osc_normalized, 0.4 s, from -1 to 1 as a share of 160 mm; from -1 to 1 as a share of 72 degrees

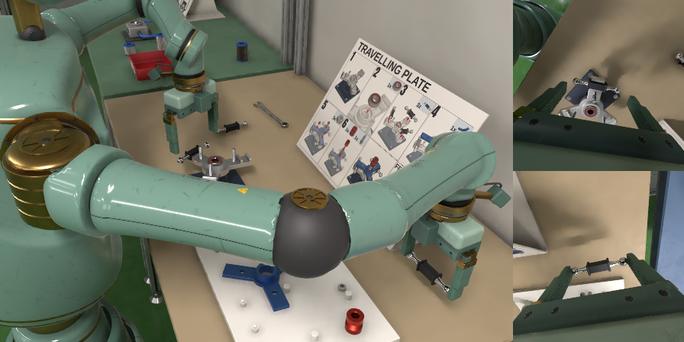R 593 -382 65, 0 0 -100, 4 -100 0, 99. L 361 128 96, 1 0 -100, 89 46 1, 110. Base. Camera 107 -796 640, 33 76 -56, 92 -40 0

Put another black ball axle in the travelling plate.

[-0.350, 0.221, 0.165, 0.001, 0.001, 0.139, -0.74, 0.113, 0.128, 0.075, 0.001, 0.006, -0.051, -1.00, 0.000, 0.000, 0.000]
